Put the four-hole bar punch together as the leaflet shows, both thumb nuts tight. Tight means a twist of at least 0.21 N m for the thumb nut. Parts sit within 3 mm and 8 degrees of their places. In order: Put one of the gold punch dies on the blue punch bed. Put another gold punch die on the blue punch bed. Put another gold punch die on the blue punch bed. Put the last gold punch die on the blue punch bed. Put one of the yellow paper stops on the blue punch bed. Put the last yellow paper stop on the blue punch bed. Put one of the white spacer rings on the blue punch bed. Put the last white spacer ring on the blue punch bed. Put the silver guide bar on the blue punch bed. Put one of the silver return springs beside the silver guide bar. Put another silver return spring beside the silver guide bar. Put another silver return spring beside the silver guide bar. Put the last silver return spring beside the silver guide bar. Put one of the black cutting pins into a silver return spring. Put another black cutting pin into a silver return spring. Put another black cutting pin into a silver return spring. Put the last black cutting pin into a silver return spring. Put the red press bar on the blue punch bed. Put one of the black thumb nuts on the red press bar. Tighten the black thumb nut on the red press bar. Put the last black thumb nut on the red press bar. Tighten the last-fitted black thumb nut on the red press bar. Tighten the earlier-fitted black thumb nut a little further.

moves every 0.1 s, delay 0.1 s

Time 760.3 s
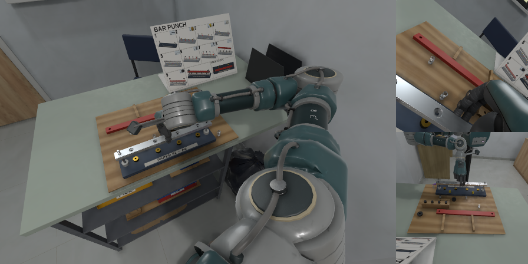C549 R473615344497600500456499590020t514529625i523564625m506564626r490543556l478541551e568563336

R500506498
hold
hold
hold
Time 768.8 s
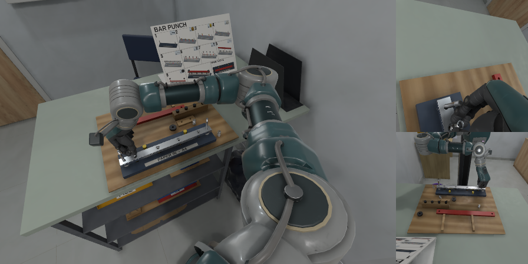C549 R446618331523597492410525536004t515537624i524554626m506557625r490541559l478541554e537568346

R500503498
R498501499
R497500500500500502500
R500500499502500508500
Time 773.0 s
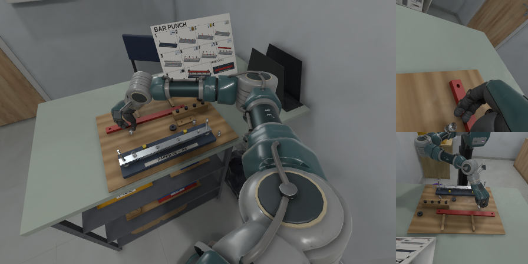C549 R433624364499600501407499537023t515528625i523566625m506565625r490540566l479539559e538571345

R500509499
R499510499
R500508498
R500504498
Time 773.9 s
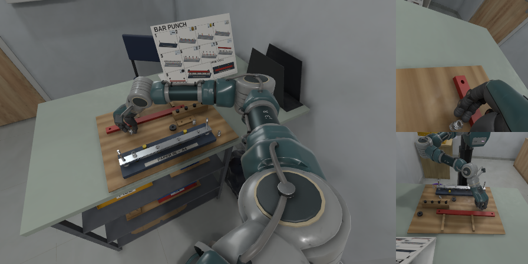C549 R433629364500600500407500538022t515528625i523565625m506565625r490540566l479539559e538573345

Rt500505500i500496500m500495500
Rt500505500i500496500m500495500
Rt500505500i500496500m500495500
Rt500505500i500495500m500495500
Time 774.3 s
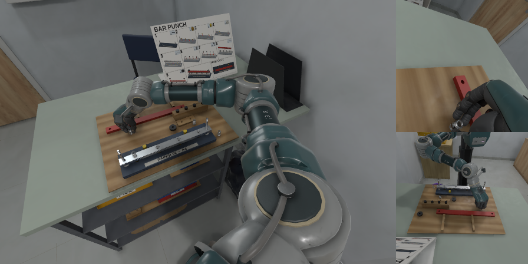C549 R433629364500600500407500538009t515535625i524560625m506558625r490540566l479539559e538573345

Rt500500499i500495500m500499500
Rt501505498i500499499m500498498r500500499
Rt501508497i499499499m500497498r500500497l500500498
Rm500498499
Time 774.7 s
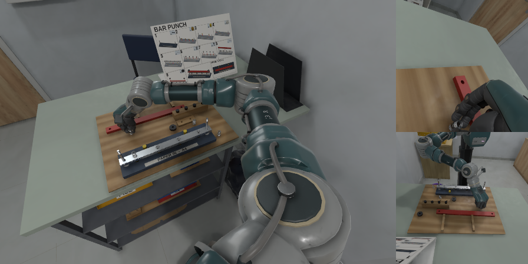C549 R433629364500600500407500538005t515536625i524557626m506556626r490540566l479539559e538573345

R500497498i499497499m500497499r500500497l501500497
R500493498t500506499r500500497
R500488499l501500498
R500487499
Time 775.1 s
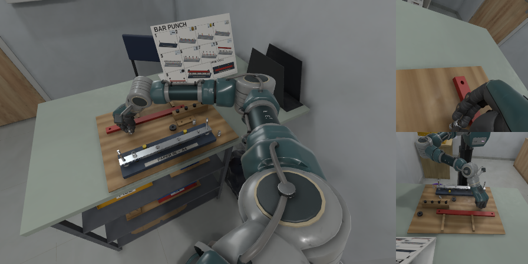C549 R433628364500600500407500538004t515538624i524558625m507556625r490540562l479539556e538573345

R500489499r500501498l500501498
R500492499
hold
hold
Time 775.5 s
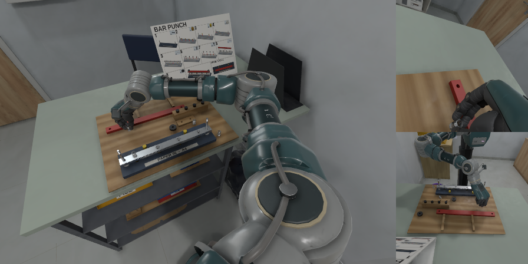C549 R433624364500600500407500538004t515538625i524558625m507556625r491541560l479540554e538571345

Rr499501499l500501499
hold
R501498498
R503491496500500499500
R506483493500500498500
R515478486499500495500
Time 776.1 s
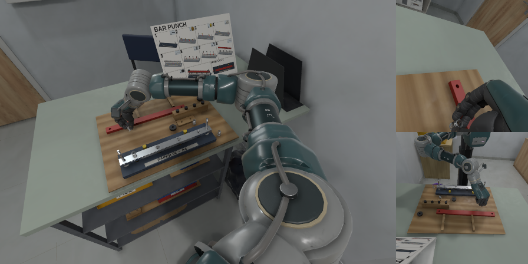C549 R434622364501600500407501538004t515538625i524558625m507556625r490541559l479541553e538571345

R526478478498500493500
R535482471497500492500
R539488468497500492500
R539495468497499492500e527490494
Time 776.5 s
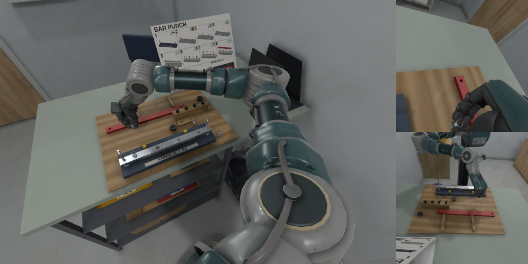C549 R444614356509600497408509538004t515538625i524558625m507556625r490541559l479541553e545566345

R537501469497499491500e524490494
R532506473497500492500
R525509479498500494500
R516510486498500496500
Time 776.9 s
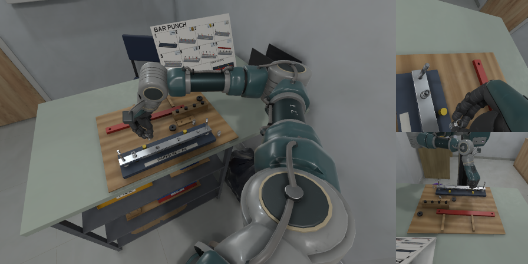C549 R459614344520598494409521537004t515538625i524558625m507556625r490541559l479541553e554563342

R509509492499500497500
R504506495
hold
hold
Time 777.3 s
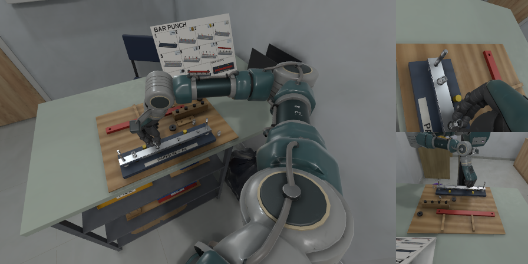C549 R464618340524597492410525536004t515538625i524558625m507556625r490541559l479541553e557563341

hold
R500501500
R500503500
R500503500
R499502499
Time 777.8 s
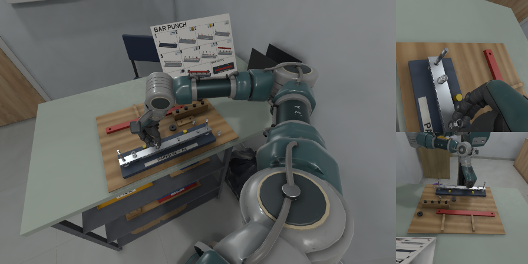C549 R464619340524597492410525536004t515538625i524558625m507556625r490541559l479541553e557563341

R498501499
R497501499500500501500
R500501499502500507500
R505500498504500514500
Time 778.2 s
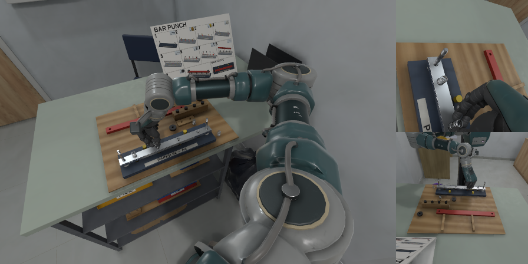C549 R463619341523597492410524536004t515538625i524558625m507556625r490541559l479541553e557564341

R508500496506500519500
R507501495506500518500t500505498i500498499m499498499
R504501496504500511500t500502500i500499500m500499500
Rt500499500i500501500m500501500
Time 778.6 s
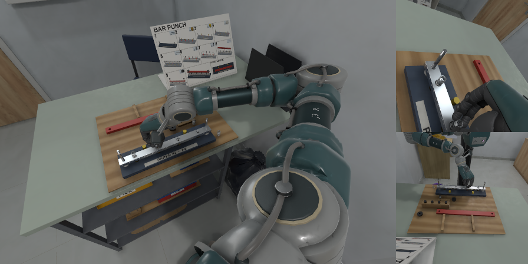C549 R465620340499600500407499537004t515538625i524558625m506556625r490541559l479541553e569561335

R499500499500500501500t500498500i500501500
Rt500498500i500502500m500502500
Rt500498500i500502500m500503500
hold
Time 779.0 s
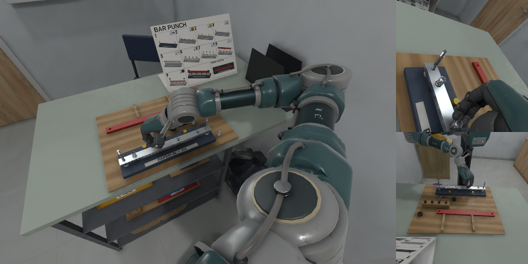C549 R465620340497600500407497537008t515535625i524560625m507558626r490541559l479541553e571560334

Rt500498500r500500502l500500502
Ri500498500l500500503
Ri500498500l500498505
Rt500500499r500500502l501498503
Rr500500502l501499503
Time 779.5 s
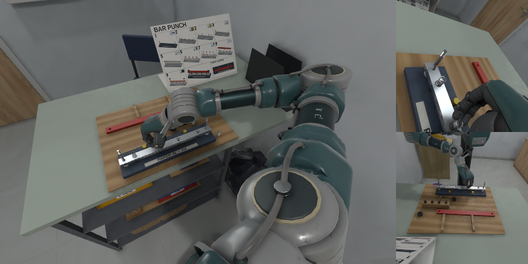C549 R465620340497600500407497537011t515533625i524560625m507560626r490541561l478540556e571560334

Rr500500502
Rt500498500i500503500m500502500r500500502
Rt500496501i500505500m500504500r500500502
Rt500496500r500500502
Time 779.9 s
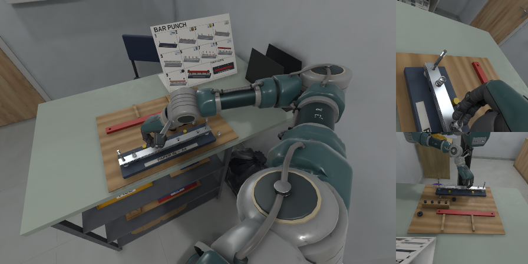C549 R465620340497600500407497537013t515533624i524561625m507561626r490541564l479539559e571560334

hold
Rr500499501
Rr500499501
R500497498
R500490498
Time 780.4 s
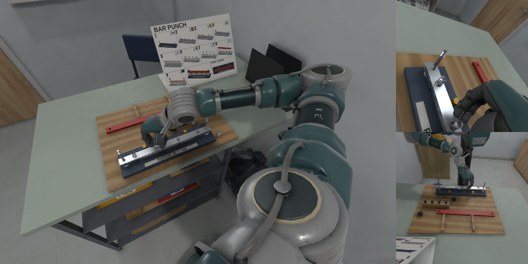C549 R465620340497600500407497537019t515530624i524564625m507564626r490540566l479539559e571560334

R501480499500501500500t500498501i500502500m500502500
R507469501500504500500
R515463504500506500500i500501500
R527466509500508499500t501500500
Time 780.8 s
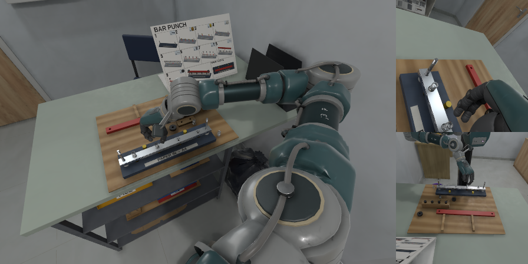C549 R467610340497600500409497541023t514528625i524566625m507566626r490540566l479539559e573558333

R538473512500509499500
R545482516500510499500
R548488517500510500500e536483462
R549494518500509499500e535487460
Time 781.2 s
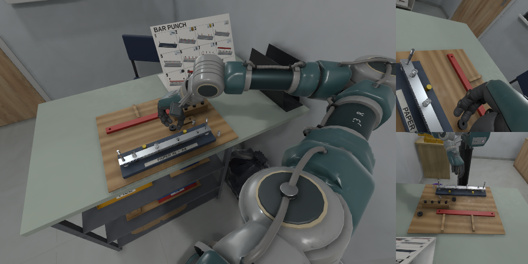C549 R483601347498600501415498552022t515528625i524566625m507566626r490540566l479539559e585551323

R549498518500509499500
R549500518500509499500
R548502517500510499500
R544510516500510500500
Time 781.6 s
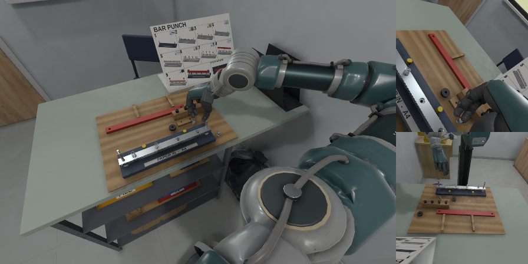C549 R504600355499600501423499563022t515528625i524566625m507566626r490540566l479539559e597545307

R538521514500509500500
R529533511500509499500e506499488
R520541507500509499500
R511540504500507499500
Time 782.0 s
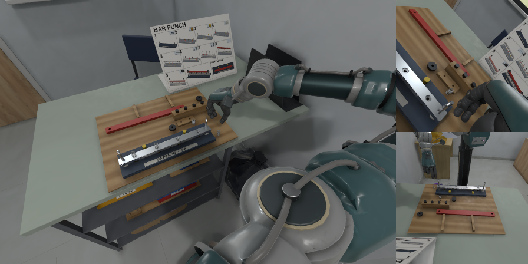C549 R518610360500600500432499573022t515528625i524566625m507566626r490540566l479539559e602542297

R506534502500506499500
R502524501500504500500
R500516500500503500500
R499508499
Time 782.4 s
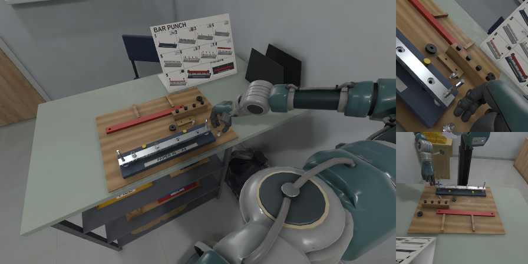C549 R521623361500600500438500578022t515528625i524566625m507566626r490540566l479539559e601544300

hold
hold
R500500499
hold
R499503500
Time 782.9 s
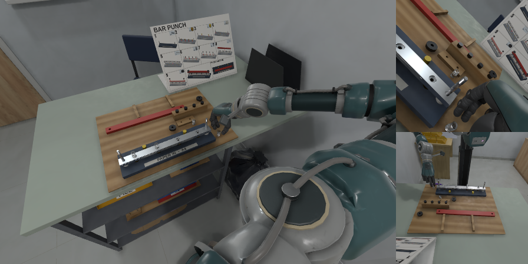C549 R521625361500600500438500579022t515528625i524566625m507566626r490540566l479539559e600544301

R498505502
R498508502
R499510500
R500509499
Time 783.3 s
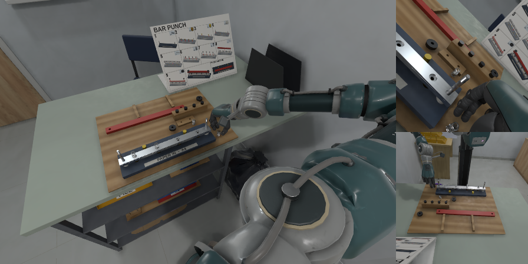C549 R521627362500600500438500579022t515528625i524566625m507566626r490540566l479539559e600545302

R500505499
hold
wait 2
Rt500506500i500495500m500494500
hold
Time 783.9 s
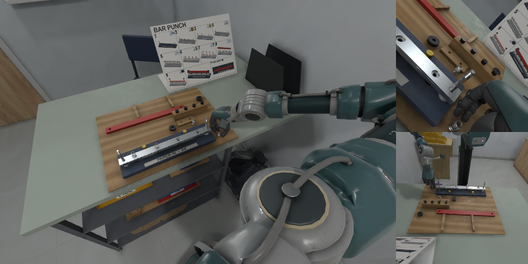C549 R521629362500600500438500579022t515528625i524566625m507566626r490540566l479539559e599545303

Rt500506500i500495500m500494500
Rt500506500i500494500m500494500
Rt500505500i500495500m500494500
Rt500506500i500494500m500494500
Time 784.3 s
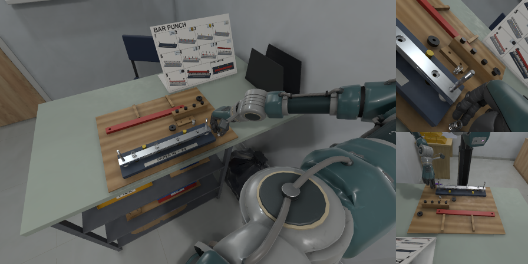C549 R521629362500600500438500579009t515535625i524560626m507559626r490540566l479539559e599545303

Rt500502499i500498499m500498499
Rt500507498i499497499m499497498r500500499l500500499
R499499499t500508497r500500497l500500497
R499495499t500509497i499496499m500496498
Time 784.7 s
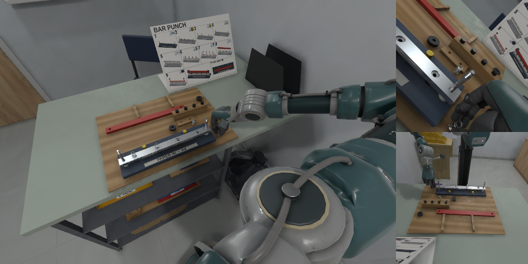C549 R521629362500600500438500579005t515536625i524557626m507556626r490540566l479539559e599545303

R499491499r500500497
R500488499t500507498r500500497l501501498
R500489499
R500492499
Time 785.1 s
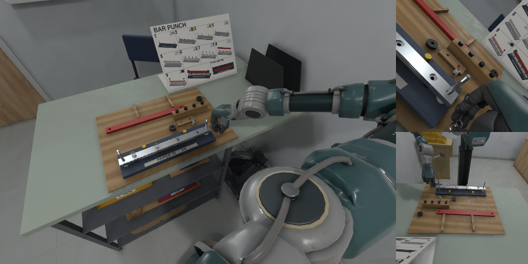C549 R521626362500600500438500579003t515537625i524557626m507555626r490540562l479540556e600544302

R499495499r500501498l500500498
hold
hold
hold
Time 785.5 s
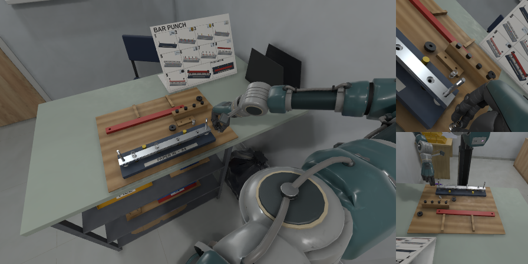C549 R521624362500600500438500579004t515537625i524557626m507555626r490541559l479540554e600544301

R498490499500500499500e501501498
R497478499499500498500e502500496
R492466497499500497500e502499497
R485458495499499495500e499501504
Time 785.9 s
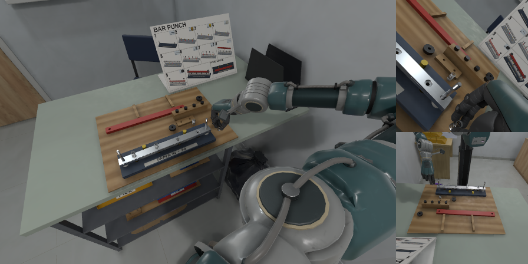C549 R520619362501600500438501579004t515537625i524557626m507555626r490541559l479540553e601544300

R476456492499499494500
R468459489498500494500
R459469486498500494500
R453480484498500494500
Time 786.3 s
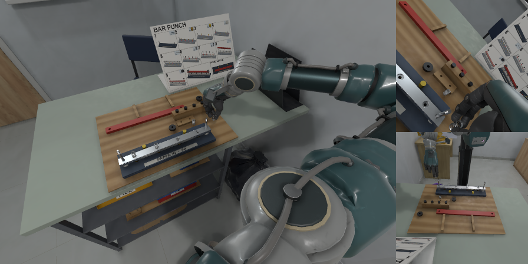C549 R512602359509600498438507578004t515537625i524557626m507555626r490541559l479540553e598545306

R450496484498500494500
R451510484498500494500
R457524485499500495500
R465533486499500495500
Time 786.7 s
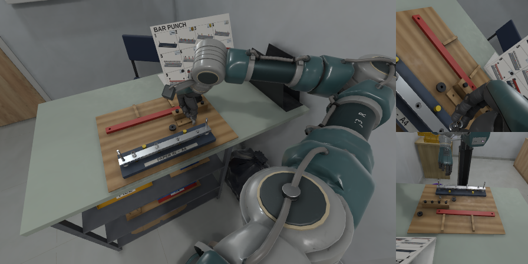C549 R493599353517598495439514578004t515537625i524557626m507555626r490541559l479540553e582552326

R476535490499500495500t501507498m499497499r500501500
R485532494499500496500
R493524497
R498516498500500499500
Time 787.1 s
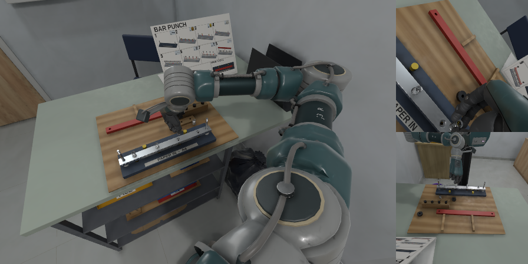C549 R482613349524597493441520578004t515537625i524557626m506555626r490542559l479540553e569560336

R500508498
hold
hold
hold
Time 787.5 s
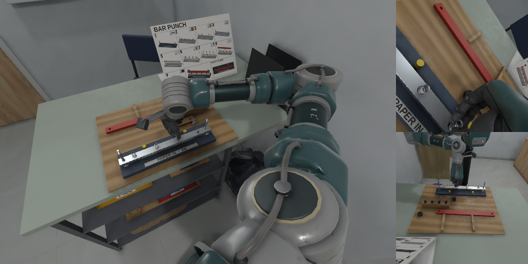C549 R481617349525597493441521578004t515537625i524557626m506555626r490542559l479540553e567562336

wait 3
R500499499
hold
hold
R500501499
R501503500
R501504500
R500502500
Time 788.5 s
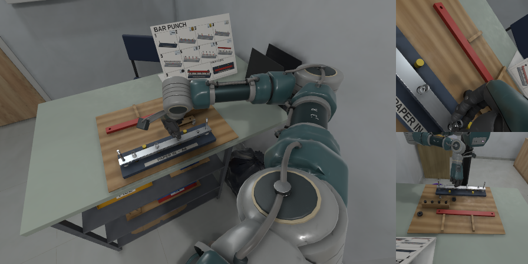C549 R482618349525597493441521578004t515537625i524557626m506555626r490542559l479540553e567562336

R498501500i499495498
R497500500501500501500
R500500499503500508500
R505500497505500515500
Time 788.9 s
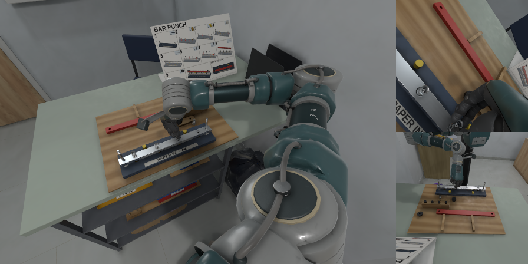C549 R481619350523597494440519578003t515537625i524556625m506555626r490542559l479540553e567562336

R508501496506500518500
R507501496506500518500t501506498i499497499m500498499
R504501496503500512500t500502500i500499500m500499500
Rt500499500i500501500m500501500
